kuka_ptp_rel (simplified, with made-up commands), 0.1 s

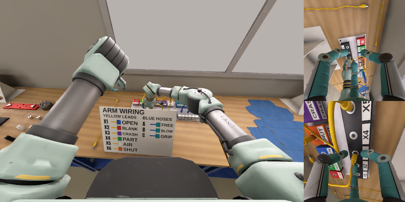R joints 76 1 -101 55 -124 76 76, 616 23 65, 17 7 -98, -77 63 -9, 38, tips 0 -27 147, 23 13 147, -23 14 147. L joints 107 -18 126 65 50 84 -46, 655 221 251, 14 -17 -98, 94 33 7, 38, tips 0 27 146, 24 -13 147, -24 -13 147. Torso joints 498. Base. Head 0 46. Camera 109 1 685, 69 0 -72, 0 -100 0

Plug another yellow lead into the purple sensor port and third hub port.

R: PTP_REL {A1 0.92, A2 0.43, A3 0.03, A4 1.24, A5 0.13, A6 0.77, A7 0.32}
R: GRIP(37.6)
L: GRIP(38.0)
